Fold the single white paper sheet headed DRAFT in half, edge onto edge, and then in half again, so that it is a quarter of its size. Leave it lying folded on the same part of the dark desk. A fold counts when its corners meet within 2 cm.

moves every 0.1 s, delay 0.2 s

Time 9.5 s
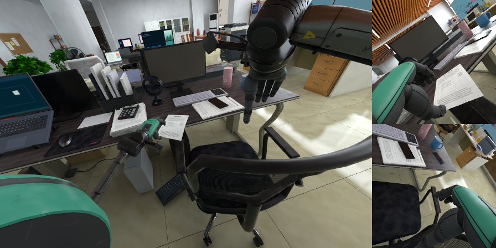C537 R538551328499600500551501586096t515488623i521606624m504606625r487607622l472604602e587526251 L458603375517575563481566427056t515489625i521418626m504418625r488417622l473415609e411600252

L503525499517500496500
L502526501517500496500
L501524503515500496500
L503517511511500497500
L505508520506500498500
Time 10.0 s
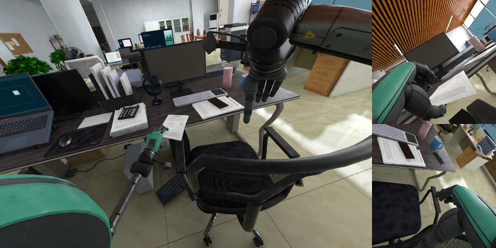C537 R538551328499600500551501586096t515488623i521606624m504606625r487607622l472604602e587526251 L460616377521550584488586451056t515489625i521418626m504418625r488417622l473415609e426607244

L507499525
L506493525
L504485518
L502480509
L501480503
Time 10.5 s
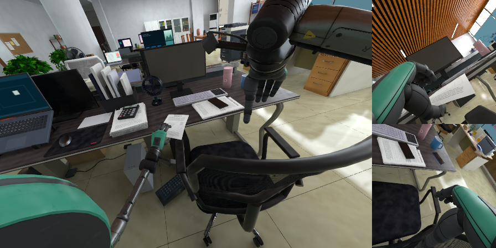C537 R538551328499600500551501586096t515488623i521606624m504606625r487607622l472604602e587526251 L462614388522547585489588454056t515489625i521418626m504418625r488417622l473415609e429608255

L500484500
hold
L499497499
hold
hold
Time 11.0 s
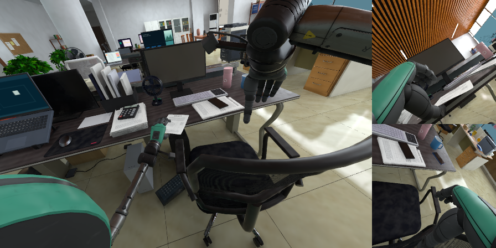C537 R538551328499600500551501586096t515488623i521606624m504606625r487607622l472604602e587526251 L463608389522547585489588454056t515489625i521418626m504418625r488417622l473415609e428607255

Lt505494500i500507500m500492500r500492500l501501501
Lt505480500i501507501m500485500r500486499l501488496
Lt503481501i502509501m500485501r500487499l500487496
Lt501481500i501509500m500486499r500491500l499488495
Lt501484498i500511499m500489499r500495500l499494497
Li499511498r500496501l500496498
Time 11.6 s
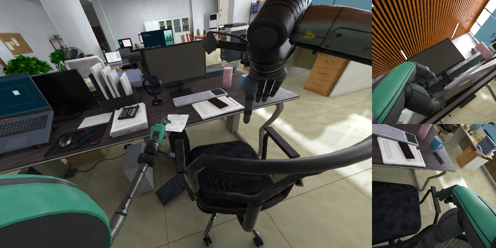C537 R538551328499600500551501586096t515488623i521606624m504606625r487607622l472604602e587526251 L462608388522547585489588454042t519471625i522426627m504402626r488404621l473404606e428607255

Li499510498m500497500r500496500l500499500
Li499510498r500496500
Lt500499500i499509498r500495500l500499500
Li499509498l500497499
L500500500i499509497l499496498
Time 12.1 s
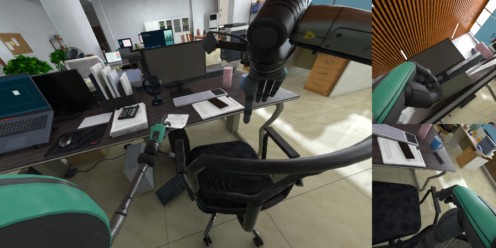C537 R538551328499600500551501586096t515488623i521606624m504606625r487607622l472604602e587526251 L463608388522547585489588454025t521458623i521443624m504394625r487396622l473400604e428607255

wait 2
Li500506498
hold
L500499500
L500496501499500501500
L501492502497500501500
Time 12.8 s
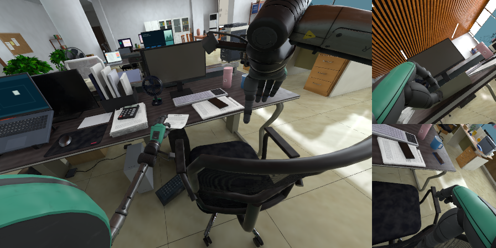C537 R538551328499600500551501586096t515488623i521606624m504606625r487607622l472604602e587526251 L463608389522547585489588454025t520461624i521448623m504394625r487393622l472395602e428607255

L502486505493500502500
L502480508489500503500
L502474512485500504500
L504470515483500504500
L505467517482500504500
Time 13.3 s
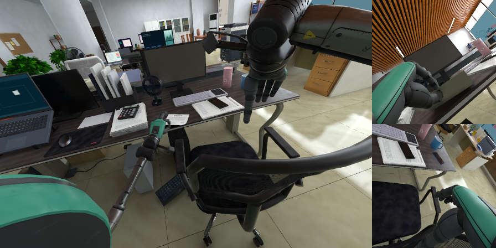C537 R538551328499600500551501586096t515488623i521606624m504606625r487607622l472604602e587526251 L463602391520558579485581444025t520461624i521448623m504394625r487393622l472395602e423605262

L505467517482500504500
L505466518482500504500
L504465519482500505500
L504465519482500505500
L505465520482500504500
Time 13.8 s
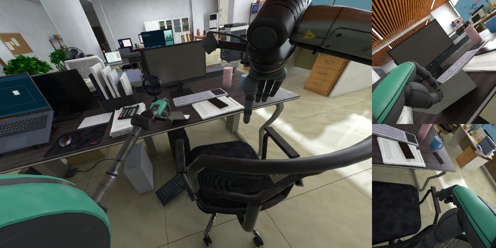C537 R538551328499600500551501586096t515488623i521606624m504606625r487607622l472604602e587526251 L466586399515582556480558421025t520461624i521448623m504394625r487393622l472395602e416591287

L505464522484499503500
L506464524487500503500
L507470525492500502500
L507480526
L507498525504500499500
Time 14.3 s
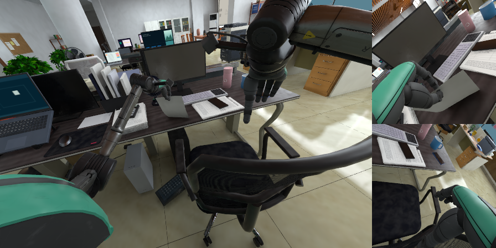C537 R538551328499600500551501586096t515488623i521606624m504606625r487607622l472604602e587526251 L468569410508595530477531408025t520461624i521448623m504394625r487393622l472395602e426572310

L506513524509500498500
L505521519514500497500
L503522513517500496500
L502520508518500496500
L501518505518500495500
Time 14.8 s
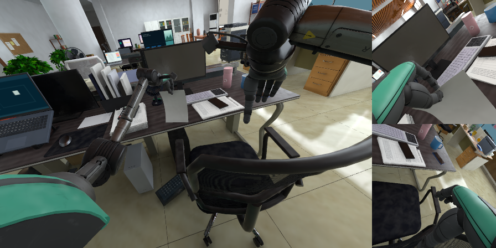C537 R538551328499600500551501586096t515488623i521606624m504606625r487607622l472604602e587526251 L471572422510591541478542412025t520461624i521448623m504394625r487393622l472395602e430574310

L501519503519500495500
L501520502519500495500
L500521501519500496500
L499522500518500496500
L500524498518500495500
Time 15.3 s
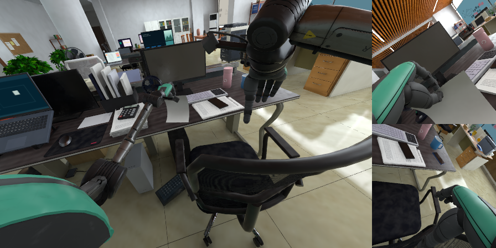C537 R538551328499600500551501586096t515488623i521606624m504606625r487607622l472604602e587526251 L472581426518571568483571431025t520461625i521448623m504394625r487393622l472395602e429587299

L499525496518500495500
L499527493518500496500
L498527491517499496500
L499523491514499497500
L499517493510500498500
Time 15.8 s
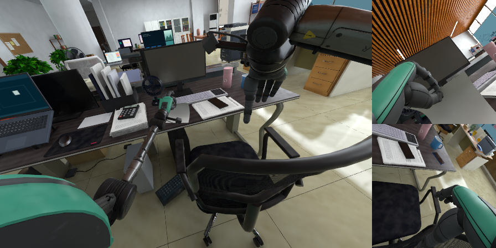C537 R538551328499600500551501586096t515488623i521606624m504606625r487607622l472604602e587526251 L472593425522544587489590458025t520461625i521448623m504394625r487393622l472395602e439597291

L499508496
hold
hold
hold
hold
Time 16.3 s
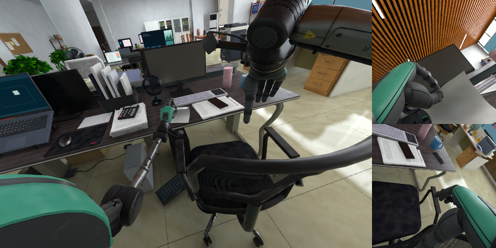C537 R538551328499600500551501586096t515488623i521606624m504606625r487607622l472604602e587526251 L471599422523533592492595468025t520462625i521449623m504394625r487393622l472395602e441598290

hold
L500498501
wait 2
L500500499
L501502495500498500500
L502504490500495500500
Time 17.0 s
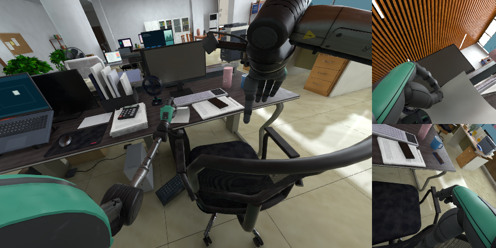C537 R538551328499600500551501586096t515488623i521606624m504606625r487607622l472604602e587526251 L471598423523533592492594468025t520462625i521449623m504394625r487393622l472395602e441598290

L502507485500493500500
L502509482498491500500
L501509484494493501500
L500507488490496501500
L499504492490498501500
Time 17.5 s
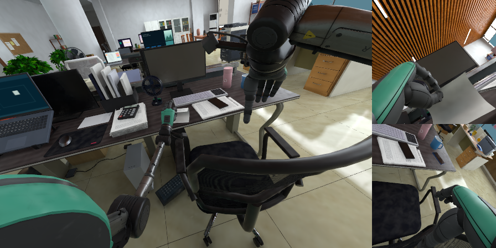C537 R538551328499600500551501586096t515488623i521606624m504606625r487607622l472604602e587526251 L472602416513535593495594465025t520462625i521449623m504394625r487393622l472395602e450604280

L499503495492499501500
L500502497
L500500499
hold
hold
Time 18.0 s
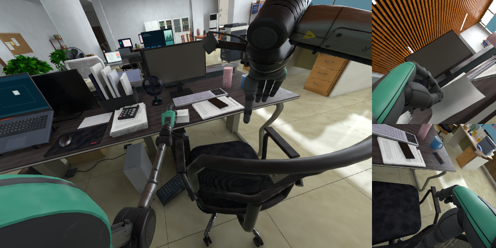C537 R538551328499600500551501586096t515488623i521606624m504606625r487607622l472604602e587526251 L471604413510547588495588453025t520462625i521448623m504394625r487393622l472395602e451605277

Lt500513500m500490498
Lt502516500
Lt501518500m500491498
Lt500519500m500495500
Lt499514500
Lm500499500
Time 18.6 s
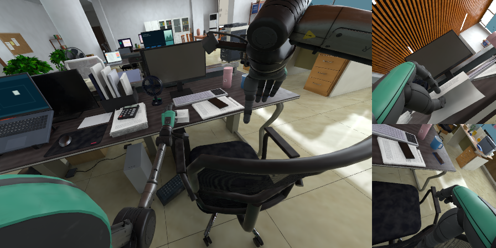C537 R538551328499600500551501586096t515488623i521606624m504606625r487607622l472604602e587526251 L471604413510547588495588454045t521478625i520453621m504383623r487393622l472395602e451605277

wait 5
L500500499
hold
hold
hold
L500500501496501500500
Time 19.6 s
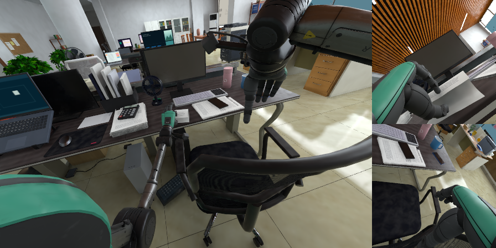C537 R538551328499600500551501586096t515488623i521606624m504606625r487607622l472604602e587526251 L471604413510547588495588454058t520490625i520453621m504382623r487393622l472395602e451605277

L500501502492501501500
L500501503488501502500
L501501503485501502500
L500501504483502502500
L500501504483502503500
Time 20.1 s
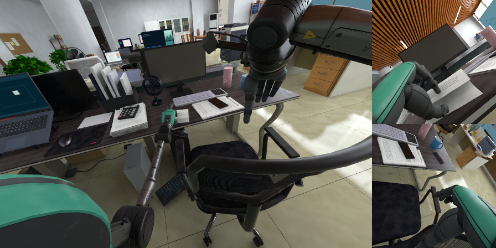C537 R538551328499600500551501586096t515488623i521606624m504606625r487607622l472604602e587526251 L472606414510560579492580440058t520490625i520453621m504382623r487393622l472395602e450604279

L501502504482502503500
L501501505482502502500
L500502504482502502500
L500504504483502503500
L501505504483503503500
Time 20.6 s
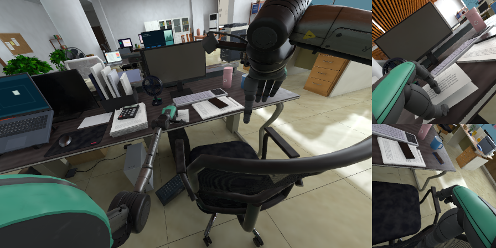C537 R538551328499600500551501586096t515488623i521606624m504606625r487607622l472604602e587526251 L472608415510583555486556418058t520490625i520453621m504382623r487393622l472395602e446599288

L501505504483503503500
L500505503483503504500
L501505503483503504500
L501505504483503503500
L501505504483503504500
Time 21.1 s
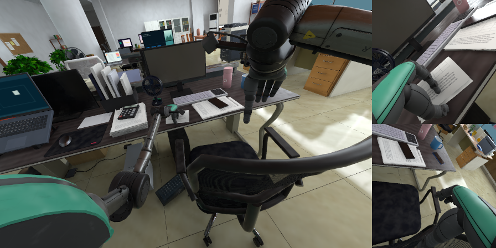C537 R538551328499600500551501586096t515488623i521606624m504606625r487607622l472604602e587526251 L472612416506596527479527406058t521490625i520453621m504382623r487393622l472395602e446590300

L501506503484502504500
L501507502486501503500t500502500
L500507501490501502500
L500506500494501502500t501504499
L500505500497500501500t501505499
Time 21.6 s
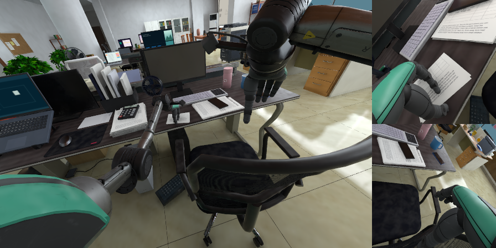C537 R538551328499600500551501586096t515488623i521606624m504606625r487607622l472604602e587526251 L472614417501600500474500403057t521489625i520453621m504381623r487393622l472395602e450576312

hold
hold
L500498500t499499501
L500491500t499497502
L500480500t499496501
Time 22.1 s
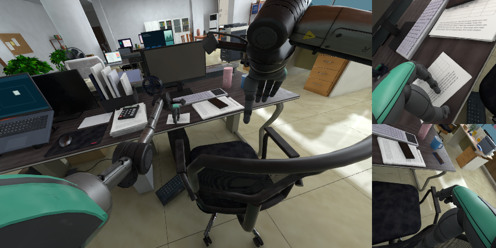C537 R538551328499600500551501586096t515488623i521606624m504606625r487607622l472604602e587526252 L472615417500600498474498403061t521493624i520453621m504381623r487393622l472395602e451574313

L500472500t500498500
L500475499
L500482499
L500491500
hold
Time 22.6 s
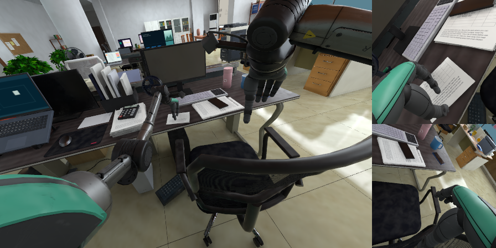C537 R538551328499600500551501586096t515488623i521606624m504606625r487607622l472604602e587526251 L472604416500600498474498403058t521490625i520453621m504381623r487393622l472395602e451572314

hold
L497500503500497499500t494503500i501483504m500530503r500520500l500512506
L494500507499493497500t494508500i500460505m500527502r500514500l500508504
L491501512499488495500t496508500i500463504m500519501l501508504
L489503515499485495500i500475500m500503499
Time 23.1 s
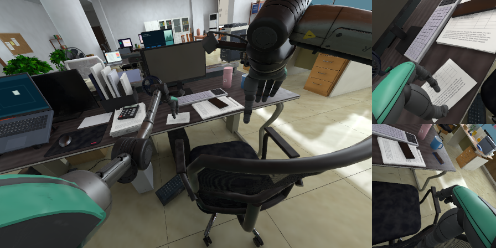C537 R538551328499600500551501586096t515488623i521606624m504606625r487607622l472604602e587526251 L471603418502600497479497402058t516493625i521435626m504404626r487408622l472404606e451570315

L489511513499487496500i500489499
L492518508500492497500i500494499
L495521503
L497520501500499500500
L499515500
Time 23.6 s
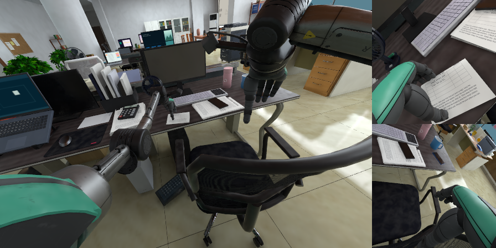C537 R538551328499600500551501586096t515488623i521606624m504606625r487607622l472604602e587526251 L466610423509600496497497400076t515498625i521408626m504407625r487407622l472406607e451565317

L500507500
L502497499
L504490499
L512481500
L521477500
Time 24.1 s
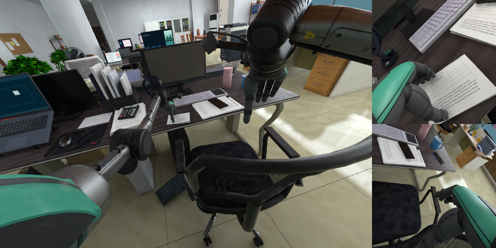C537 R538551328499600500551501586096t515488623i521606624m504606625r487607622l472604602e587526251 L467612423509600496497496400076t515498625i521408626m504407625r487407622l472406607e451565317

L533483498
L542493498
L539505499
L529513499
L516518499
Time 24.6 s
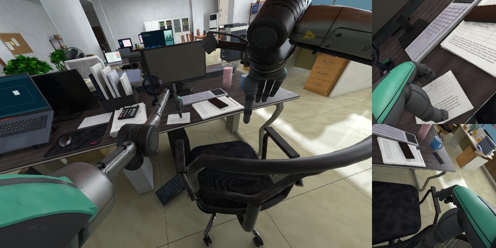C537 R538551328499600500551501586096t515488623i521606624m504606625r487607622l472604602e587526251 L483606423508600496497497400076t515498625i521408626m504407625r487407622l472406607e459560318

L506518499
L501514500
L500509500
L498504498500503500500
L496503495500507501500m500499501
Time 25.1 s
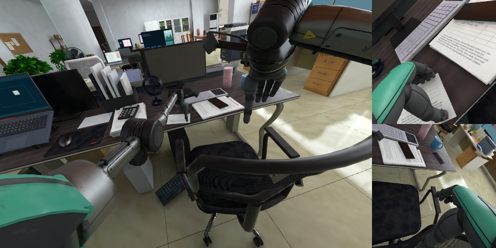C537 R538551328499600500551501586096t515488623i521606624m504606625r487607622l472604602e587526251 L488614423509600497497497400076t515498625i521408626m504408625r487407622l472406607e462557318

L493503492499512501500
L490503490499516501500
L488503488499517501500m500503501
L488503488499518502500
L488503488499518502500m500504501
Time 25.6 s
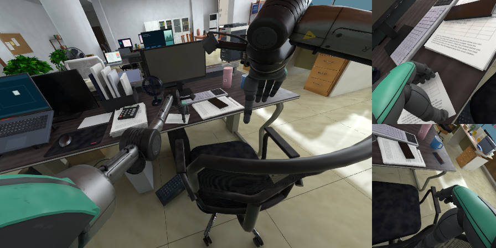C537 R538551328499600500551501586096t515488623i521606624m504606625r487607622l472604602e587526251 L484614420506600496476498403077t515498625i521408626m504405625r487407622l472406607e457567316

L487503488499518502500
L486503488499518502500m500504500
L486503488499518501500m500504500
L485503489500518501500m500504500
L485502489500518502500
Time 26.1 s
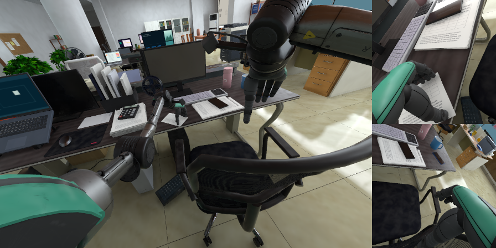C537 R538551328499600500551501586096t515488623i521606624m504606625r487607622l472604602e587526251 L478614414501600496446498416076t515498625i521408626m504407625r487407622l472406607e452571314

L485502489500518502500
L484502490500518502500
L484502490500518501500
L483502491500518501500
L483502491500518501500
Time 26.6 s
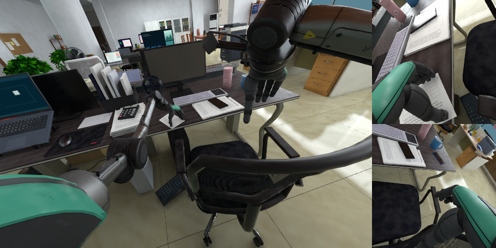C537 R538551328499600500551501586096t515488623i521606624m504606625r487607622l472604602e587526251 L470614409498600499422498437076t515498625i521408626m504409625r487407622l472406607e446571314

L482502491500518502500
L483502492500518502500
L483502493501517501500m500501501
L486502494500514501500
L489502495500510501500
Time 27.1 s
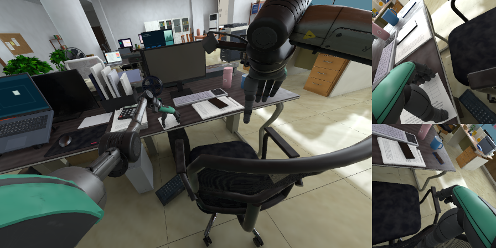C537 R538551328499600500551501586096t515488623i521606624m504606625r487607622l472604602e587526251 L462614406497600502407498464076t515498625i521408626m504408625r487407622l472406607e442565317

L494502497500506501500
L497502498
Lm500502500
hold
L499501499t500504500i500497500m500498500r500496500l500497499
L499494499499500501500t500509500i500491500m501490500r500491500l500493497
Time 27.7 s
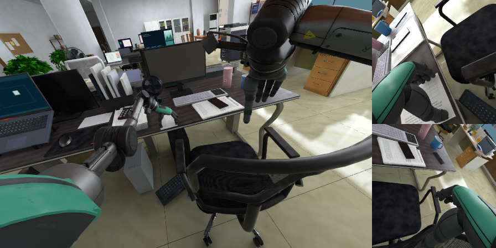C537 R538551328499600500551501586096t515488623i521606624m504606625r487607622l472604602e587526251 L459614405497600503404498473076t515498625i521408626m504408625r487407622l472406607e441562318

L499487500499498501500t500513498i500488499m501483500r500487500l500490495
L499484502500494500500m500487499l500493496
L500485503500489500500i500496499m500495500l499495497
L501491504500485500500
R500500500 L502496506500482500500m500501500l500499500
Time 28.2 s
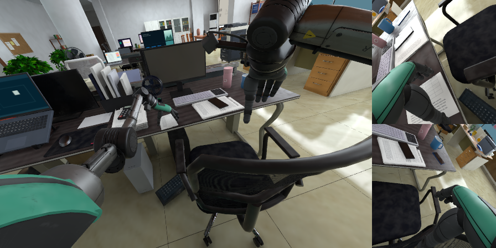C537 R538551328499600500551501586096t515488623i521606624m504606625r487607622l472604602e587526251 L459608406496600502406497465096t515512623i521395624m504392625r487394622l472397603e440564317

L502499506500481499500
L502498507501481499500
L501499506501481500500
L501499506501481500500
L502499506500481500500
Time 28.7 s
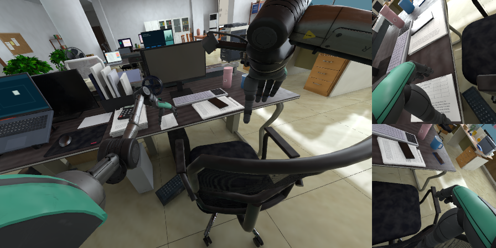C537 R538551328499600500551501586096t515488623i521606624m504606625r487607622l472604602e587526251 L460607409496600501423498436096t515512623i521394624m504393625r487394622l472397603e441572313

L502499506500482499500
L502498506501482499500
L502499506501481500500
L502499506500481500500
L502499506500481500500
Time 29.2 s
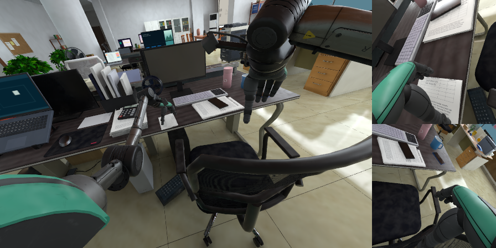C537 R538551328499600500551501586096t515488623i521606624m504606625r487607622l472604602e587526251 L461607412497600501450499414096t515512623i521394624m504393625r487394622l472397603e443576311

L502498506501481500500
L502498506501482500500
L501499506501482500500
L502499506500481500500
L502499506500481500500
